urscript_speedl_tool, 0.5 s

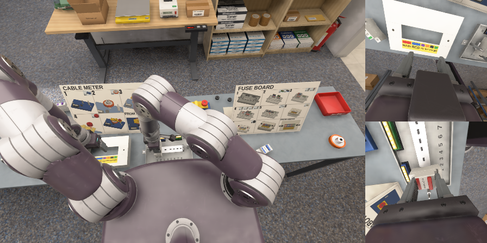R -130 831 290, 0 100 0, 9 0 -100, 45. L -386 741 243, 0 100 0, 100 0 9, 64. Base. Camera 912, 0 89 46, 100 0 0

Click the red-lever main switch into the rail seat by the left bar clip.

speedl(in_tool([0.000, -0.001, 0.020, 0.00, 0.00, 0.00]), a=5) # right
rq_move(162) # right
speedl(in_tool([0.000, 0.000, 0.000, 0.00, 0.00, 0.00]), a=5) # left
rq_move(82) # left
set_base([0.000, 0.000, 0.000])
